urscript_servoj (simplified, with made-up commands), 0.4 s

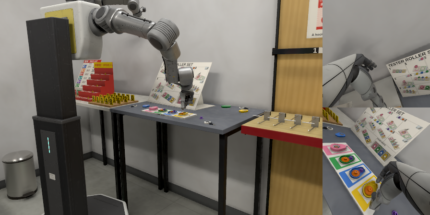R joints -31 74 -15 117 44 -21 25, 361 -501 900, -3 12 -99, 98 19 0, 18, tips 16 27 122, 17 75 124, 7 47 80, -11 43 71. L joints 114 37 -89 78 -95 72 -112, 675 -41 1347, 0 0 -100, -100 0 0, 104, tips 9 10 133, 25 -112 135, 7 -113 135, -11 -113 131. Torso joints 891. Base. Camera -953 -1142 1196, 84 51 -19, 51 -86 -3
right: servoj([-0.5462, 1.2834, -0.2577, 2.0474, 0.7698, -0.3731, 0.4374])
right: rq_move(211)
right: set_thumb([0.016, 0.027, 0.122])
right: set_index([0.017, 0.075, 0.124])
right: set_middle([0.007, 0.047, 0.080])
right: set_ring([-0.011, 0.043, 0.071])
left: servoj([1.9942, 0.6435, -1.5565, 1.3546, -1.6530, 1.2536, -1.9630])
left: rq_move(0)
left: set_thumb([0.009, 0.010, 0.133])
left: set_index([0.025, -0.112, 0.135])
left: set_middle([0.007, -0.113, 0.135])
left: set_ring([-0.011, -0.113, 0.131])
set_torso([0.891])
set_base([0.000, 0.000, 0.0000])

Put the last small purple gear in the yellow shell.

right: servoj([-0.5590, 1.2870, -0.2461, 2.0415, 0.7731, -0.3581, 0.4380])
right: rq_move(213)
right: set_thumb([0.016, 0.028, 0.122])
right: set_index([0.017, 0.074, 0.124])
set_base([0.000, 0.000, 0.0001])
